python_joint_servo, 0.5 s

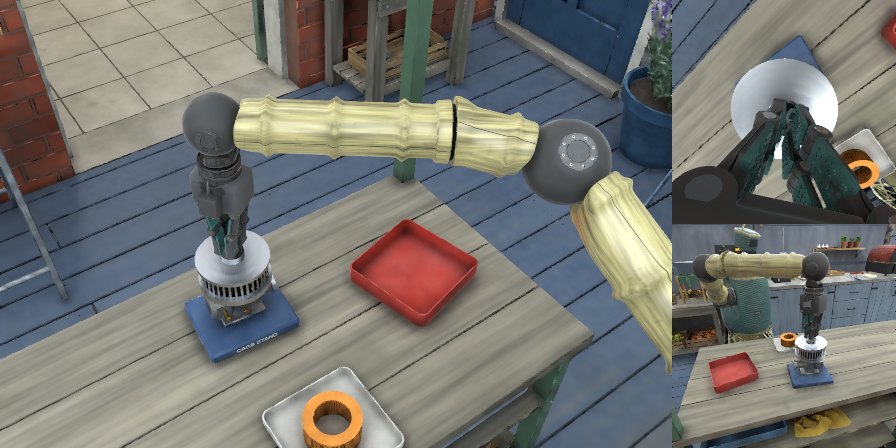R joints 121 15 62 60 -54 -89 -71, 915 -48 988, 0 1 -100, -95 -32 -1, 8. Torso joints 403. Base. Camera 277 428 1808, 46 -53 -71, -75 -66 0
arm.servo_j([2.116, 0.254, 1.075, 1.051, -0.948, -1.559, -1.236])
arm.gripper.move(0.008)
torso.move(0.403)
base.move(0.000, 0.000, 0.000)

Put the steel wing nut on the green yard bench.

arm.servo_j([2.097, 0.261, 1.121, 1.042, -0.983, -1.585, -1.522])
arm.gripper.move(0.000)
torso.move(0.401)
